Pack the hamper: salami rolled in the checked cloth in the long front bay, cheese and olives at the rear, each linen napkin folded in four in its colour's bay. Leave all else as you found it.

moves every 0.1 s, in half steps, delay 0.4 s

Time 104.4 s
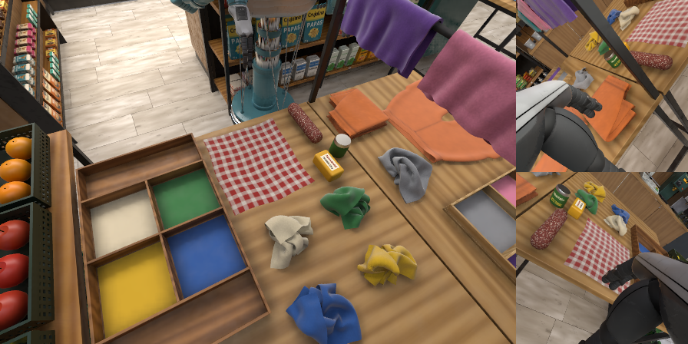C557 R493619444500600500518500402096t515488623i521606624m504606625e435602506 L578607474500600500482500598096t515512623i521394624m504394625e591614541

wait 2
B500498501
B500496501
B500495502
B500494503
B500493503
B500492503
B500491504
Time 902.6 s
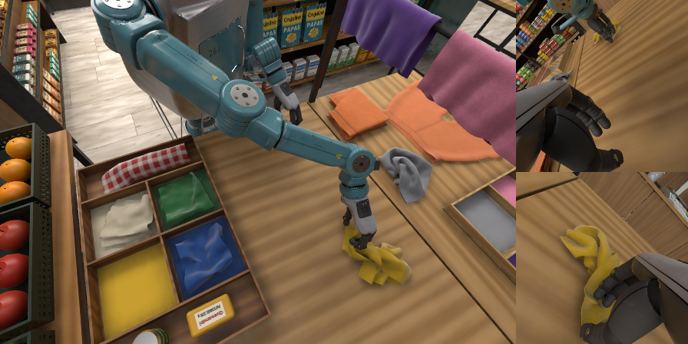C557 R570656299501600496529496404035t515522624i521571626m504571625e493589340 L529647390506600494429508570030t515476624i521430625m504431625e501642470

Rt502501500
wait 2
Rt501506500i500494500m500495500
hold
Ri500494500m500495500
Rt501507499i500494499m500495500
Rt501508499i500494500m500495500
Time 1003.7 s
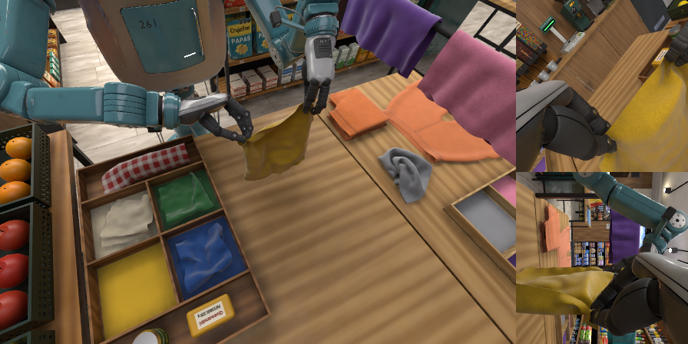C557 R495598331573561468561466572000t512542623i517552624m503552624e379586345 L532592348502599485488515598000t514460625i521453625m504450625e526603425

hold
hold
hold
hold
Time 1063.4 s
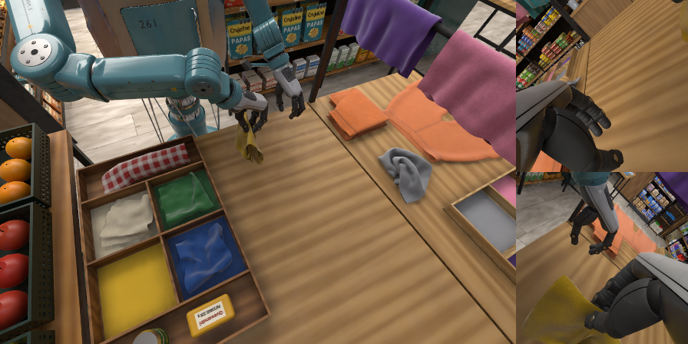C557 R499619358500600500592500540000t515534625i521549625m504550626e407573347 L529635390506600493430509571031t515476624i521430625m504430625e516622476

hold
hold
hold
R497498499
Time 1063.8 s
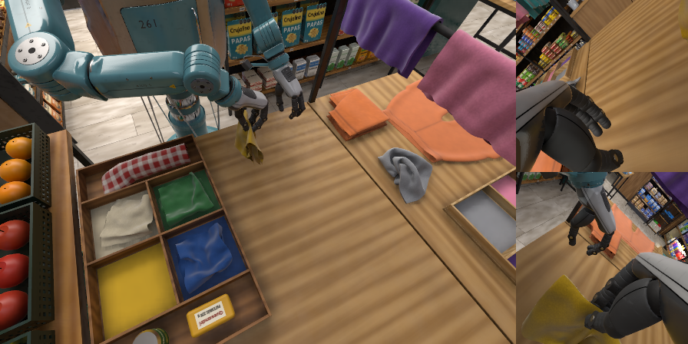C557 R499618358500600500592500539000t515534625i521549625m504550626e407573347 L529635390506600493430509571031t515476624i521430625m504430625e516622476

R495494494500502500500
R490488489500506500500
R482482482500508500500
R476478476500510500500
R475478474500512500500
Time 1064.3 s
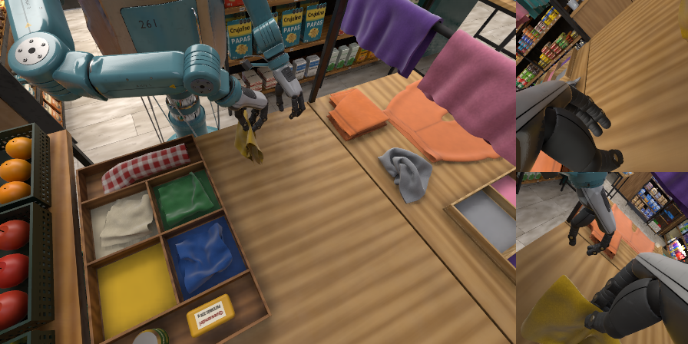C557 R499618358500600500592500539000t515534625i521549625m504550626e406573347 L529635390506600493430509571031t515476624i521430625m504430625e516622476

R475478474500512500500 L500500500500498500500
R474480473500510500500
R473484474500510500500e473484487
R473488474501512502500
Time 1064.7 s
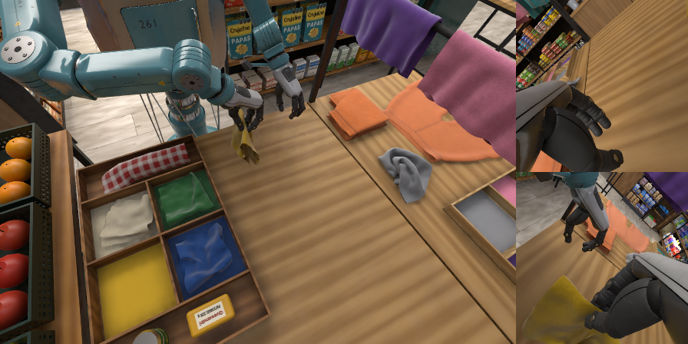C557 R495614354500600500595500532000t515534625i521549625m504550626e401571344 L529635390506600493430509571031t515476624i521430625m504430625e516622476

R474492473501514502500
R474494473500514500500
R474496473500516500500
R472496472500516500500
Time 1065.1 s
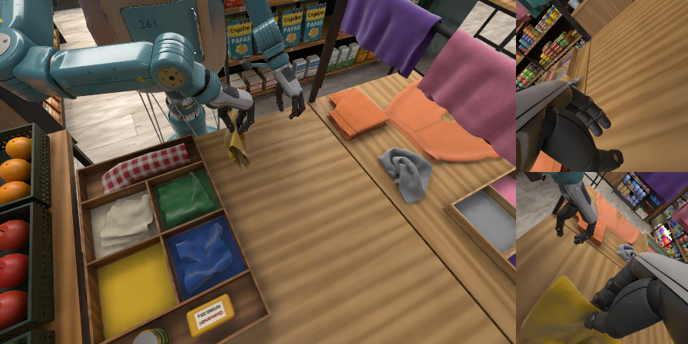C557 R489610348500600500597500525000t515534625i521548625m504550626e395568342 L529635390506600494429509570031t515476624i521430625m504430625e516623476

R473496469500516500500
R473496469500516500500
R472498472500516500500
R471498470498516501500
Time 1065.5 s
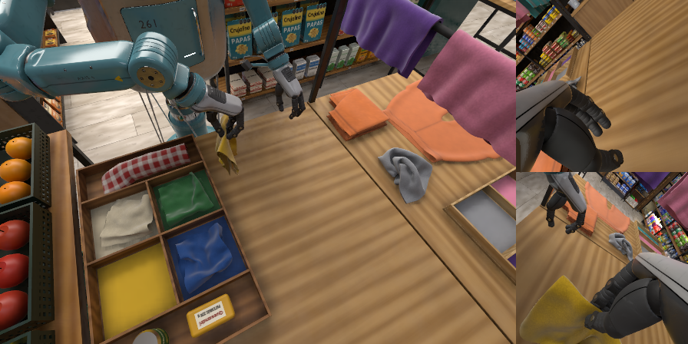C557 R485609343500600500599500515000t515534625i521548625m504550626e390568340 L529635390506600493429509570031t515476624i521430625m504430625e516623476

R471498470500514500500
R473496469500516500500
R473498469500516500500
R473498469500516500500
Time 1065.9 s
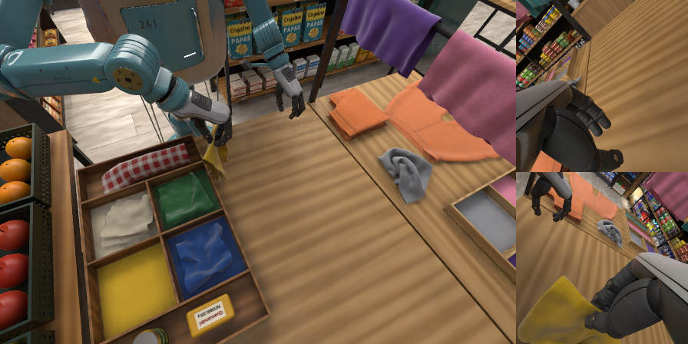C557 R478608336500600500600500501000t514534625i521548625m504550626e382567339 L529635390506600493429509570031t515476624i521430625m504430625e516623476

R471498470501516502500
R471498470501516502500e475490500
R474498471500516500500
R473498469498516501500
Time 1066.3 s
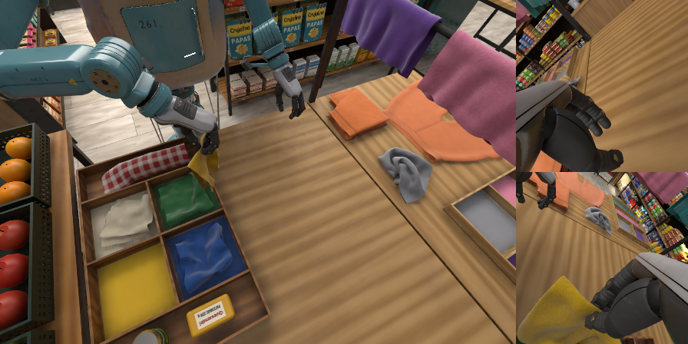C557 R472608329500600500599500490000t514534625i521548625m504550626e376567339 L529635390506600493429509570031t515476624i521430625m504430625e516623476

R474500471498514501500
R474498471500516500500
R474500471500516500500
R474500471500516500500
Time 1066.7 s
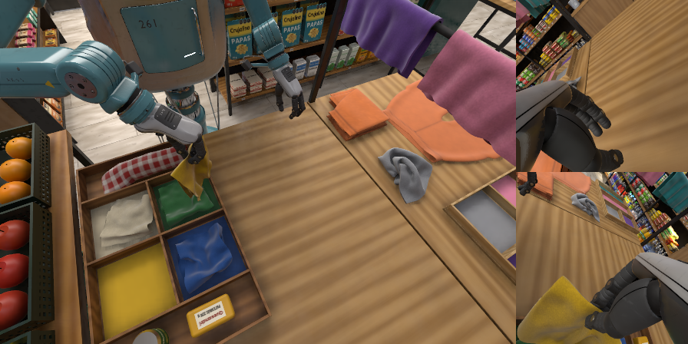C557 R466607323500600500598500478000t514534625i521548625m504550626e371565339 L529635390506600493429509570031t515476624i521430625m504430625e515622476

R474500473500516500500
R474500473500516500500
R474500473500516500500
R474500473500516500500
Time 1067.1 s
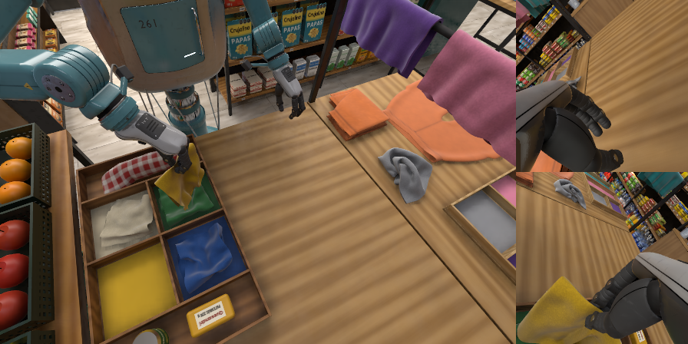C557 R461607317500600500595500468000t514534625i521548625m504550626e367565339 L529635390506600493429509570031t515476624i521430625m504430625e515622476

R474500473500516500500
R477500474498516501500
R477500474498516501500
R477500474500516500500
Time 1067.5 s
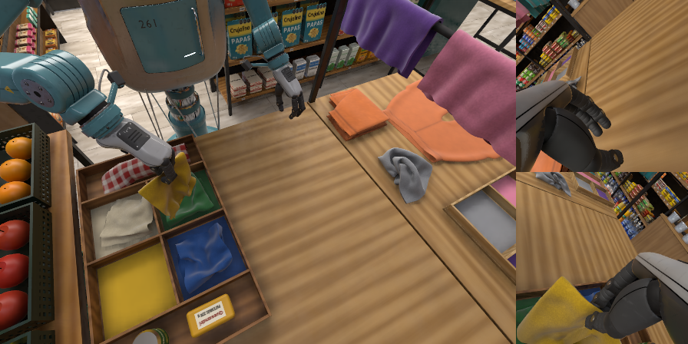C557 R454607310500600500590500456000t514534625i521548625m504550626e363565340 L529635390506600493429509570031t515476624i521430625m504430625e515622476

R477500474500516500500e488494502
R475500474500516500500e489494501
R475498474500516500500e488494502
R477500474500514500500e488494502
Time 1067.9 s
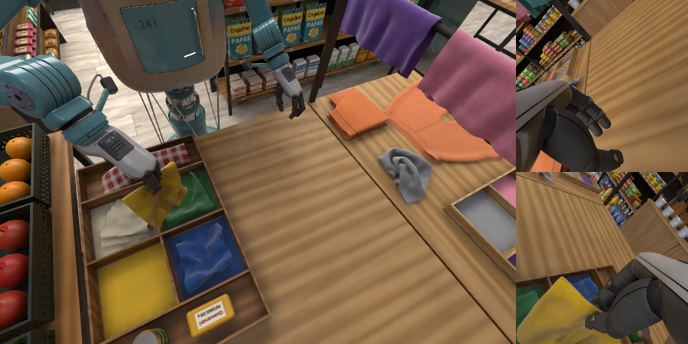C557 R449607305500600500584500445000t514534625i521548625m504550626e360565340 L529635390506600493429509570031t515476624i521430625m504430625e516622476

R477500474500514500500e492498502
R477502474500516500500e492500502
R477500474500516500500
R478500475500516500500
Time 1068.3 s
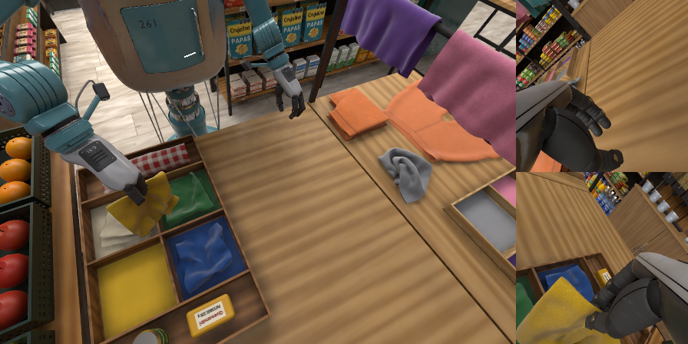C557 R444607299500600500577500436000t514534625i521548625m504550626e357564341 L529635390506600493429509570031t515476624i521430625m504430625e516623476

R478500475500516500500
R478502475498516501500
R478502475498516501500
R478502475500516500500
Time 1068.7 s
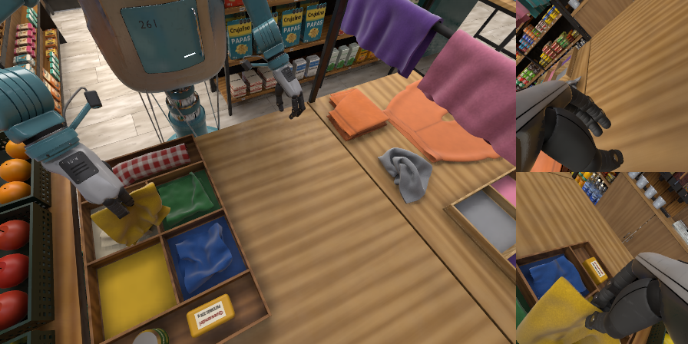C557 R439607293500600500569500427000t514534625i521548625m504550626e356563341 L529635390506600494429509570031t515476624i521430625m504430625e516623475

R478502475500516500500
R478500475500516500500
R479500477500516500500
R481502476500516500500
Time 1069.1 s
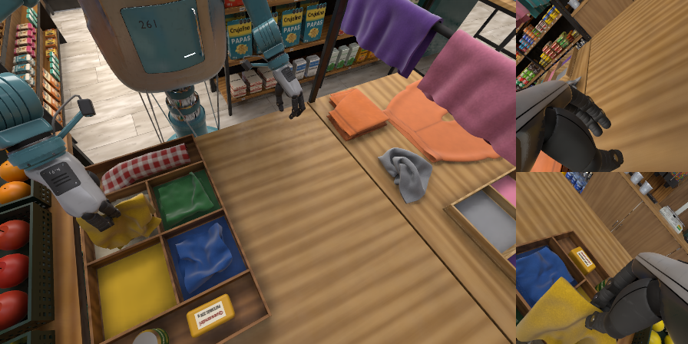C557 R435607289500600500561500421000t514534625i521548625m504550626e355563341 L529635390506600493429509570031t515476624i521430625m504430625e516623475

R481502476500516500500
R484502481498512501500
R489500488498508501500
R495500494500504500500
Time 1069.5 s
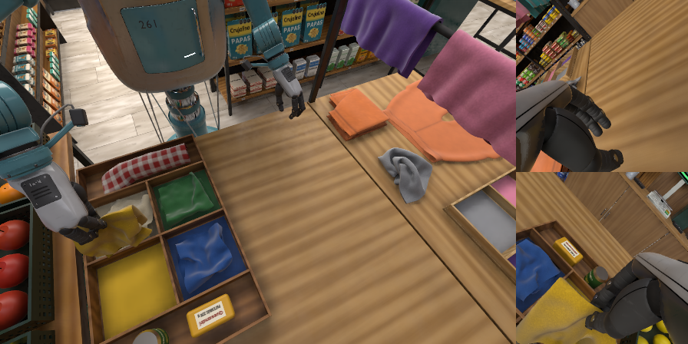C557 R430608283500600500550500413000t514534625i521548625m504550626e355564341 L529635390506600493429509570031t515476624i521430625m504430625e516623475

R499500498500502500500
hold
hold
hold
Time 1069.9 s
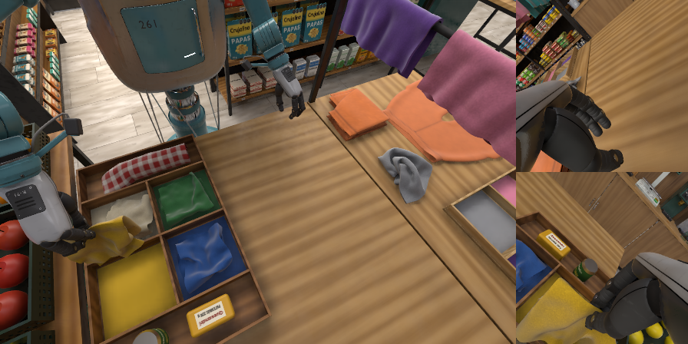C557 R427608279500600500542500409000t514534625i521548625m504550626e355564341 L529635390506600493429509570031t515476624i521430625m504430625e516623475

hold
hold
hold
hold
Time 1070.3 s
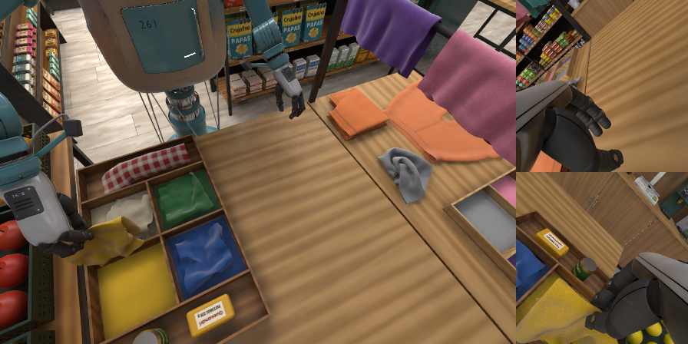C557 R427608279500600500542500409000t514534625i521548625m504550626e355564341 L529635390506600493429509570031t515476624i521430625m504430625e516623475

hold
hold
hold
hold
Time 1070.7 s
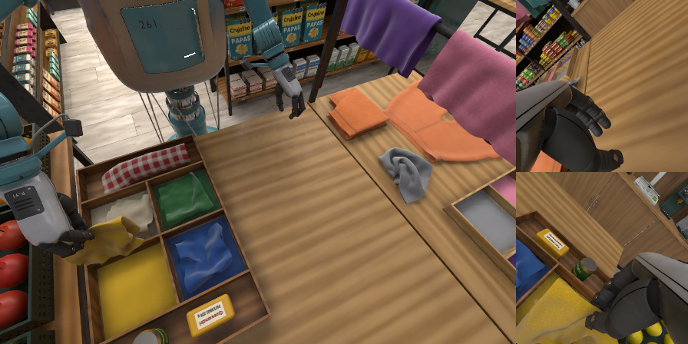C557 R427608279500600500542500409000t514534625i521548625m504550626e355564341 L529635390506600493429509570031t515476624i521430625m504430625e516623475

hold
hold
hold
hold
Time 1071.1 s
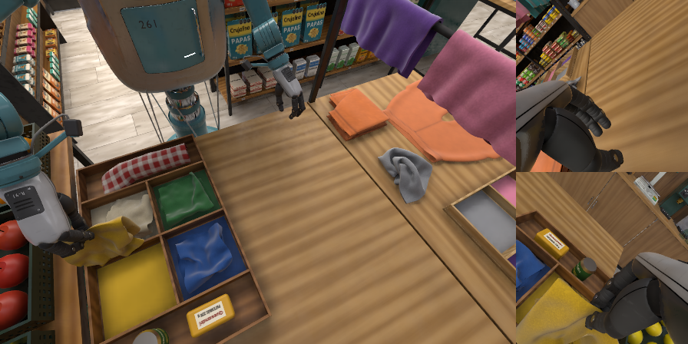C557 R427608279500600500542500409000t514534625i521548625m504550626e355564341 L529635390506600493429509570031t515476624i521430625m504430625e516623475

hold
R497500499
R496500500 L497500499500502500500 B500500501
R492500502500502500500 L496500497 B501500503
R488500502 L493500495500502500500 B502500505
R483500502500502500500 L492500493500502500500 B502501506
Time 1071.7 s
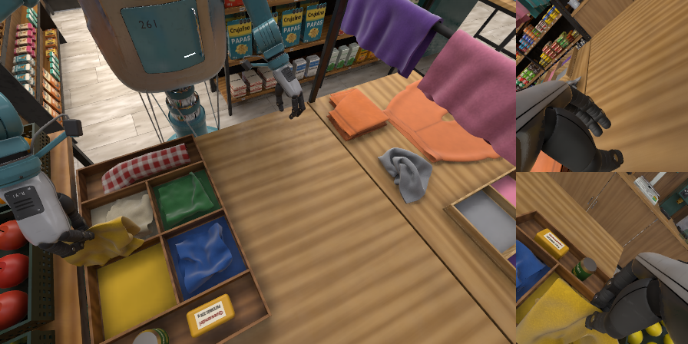C557 R427608279500600500542500409000t514534625i521548625m504550626e355564341 L529635390506600493429509570031t515476624i521430625m504430625e516623475

R477500503502504499500 L489500492500504500500 B502501507
R471498506 L489500492500504500500 B503501509
R469500505500504500500 L486500490500504500500 B503501510
R464502505500506500500 L484500486500504500500 B503501512
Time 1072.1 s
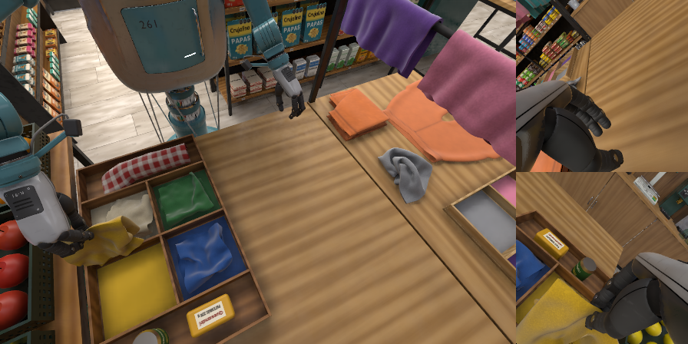C557 R427608279500600500542500409000t514534625i521548625m504550626e355564341 L528635390506600493430509570031t515476624i521430625m504430625e515623475

R461500507500506500500 L482500487500506500500 B504501513
R456500507500506500500e463492515 L479500486500506500500 B505501514
R454502506501506502500e463490515 L478500484500506500500 B505501515
R450500508501506502500 L477500482500508500500 B505501517
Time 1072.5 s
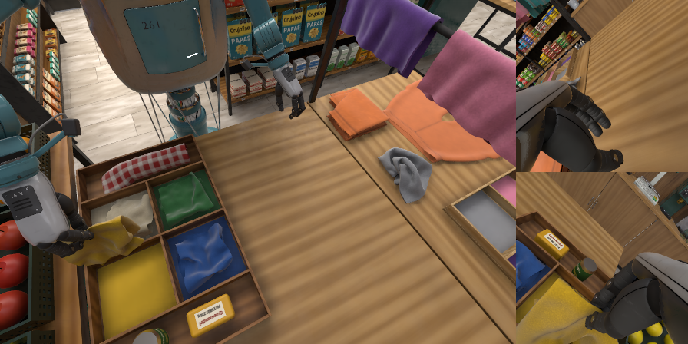C557 R427608279500600500542500409000t514534625i521548625m504550626e354564339 L528635390506600494430509571031t515476624i521430625m504430625e515624475

R446500510500508500500 L476500483500508500500 B505502518
R444500509500508500500 L473500483500508500500 B506502519
R442498510500508500500 L472500481500508500500 B506502520
R438500510502510499500 L471500479500508500500 B506502520
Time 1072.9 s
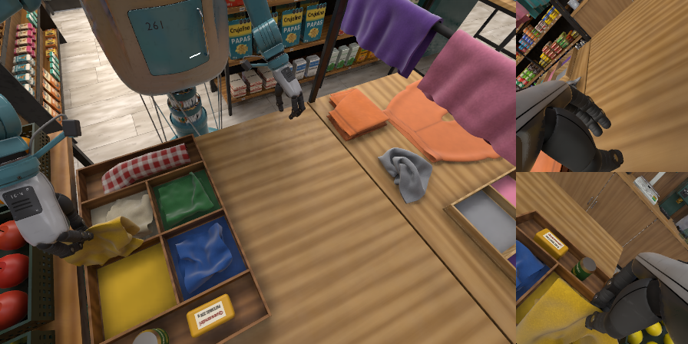C557 R426608279500600500542500409000t514534625i521548625m504550626e353562338 L528635390506600494430509570031t515476624i521430625m504430625e515624475

R436500511502510499500 L471500479500508500500 B507502521
R434500512501508502500 L468500478500510500500 B507502522
R434500512501508502500 L467500476500510500500 B507502523
R432500513500510500500 L468500478500510500500 B507502523
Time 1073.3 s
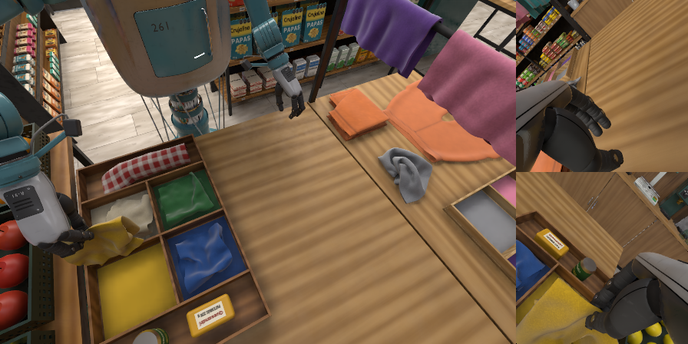C557 R427608279500600500542500409000t514534625i521548625m504550626e351561336 L528635391507600494430509571031t515476624i521430625m504430625e514625474

R430500512500510500500 L468500478500510500500 B507502523
R430500512500510500500 L467500476498510501500 B507502523
R430500512500510500500 L466500475499510503500 B507502523
R428500513503510501500 L466500477501510502500e498502479 B508502524
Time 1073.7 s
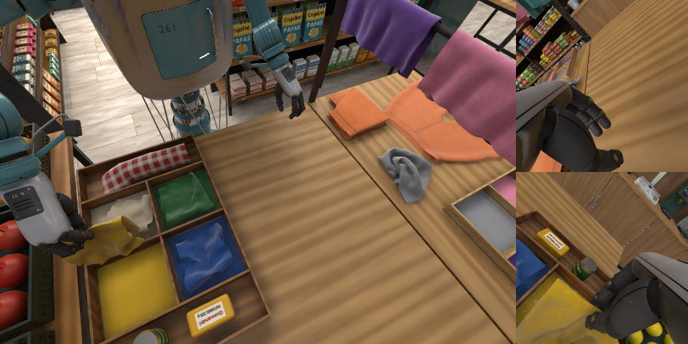C557 R427608279500600500542500409000t514534625i521548625m504550626e351559335 L528635391507600494430509571031t515476624i521430625m504430625e513626474

R428500513503510501500 L466500477500510500500e499500480 B508502524
R430500512500510500500 L467500476500510500500 B507502524
R430500512500510500500 L467500476500510500500 B507502523
R430500512500510500500 L466500477500510500500 B507502523
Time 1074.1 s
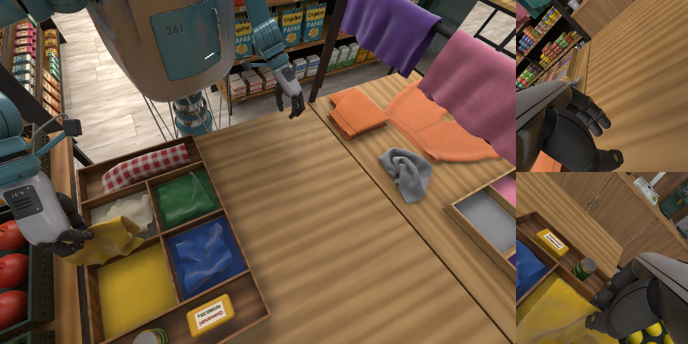C557 R426608279500600500542500409000t514534625i521548625m504550626e351556335 L528635390506600494430509571031t515476624i521430625m504430625e512627473

R434500512500510500500 L470500477500508500500 B507502522
R434500512500510500500e464490544 L471500479500508500500 B507502522
R436500511501508502500e466490543 L469500480500510500500 B507502521
R439500509500508500500 L469500480500510500500 B506502521
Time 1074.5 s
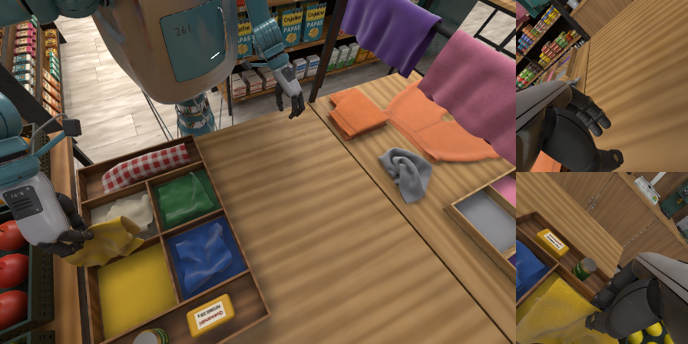C557 R426608279500600500542500409000t514534625i521548625m504550626e352551337 L528635391506600494430509571031t515476624i521430625m504430625e511627473

R442502510500508500500 L471500479500508500500 B506502520
R443500512500508500500 L475498482498508501500 B506501519
R446500510501508502500 L476500483498508501500 B505501517
R449500506500508500500 L477500482500506500500 B505501516
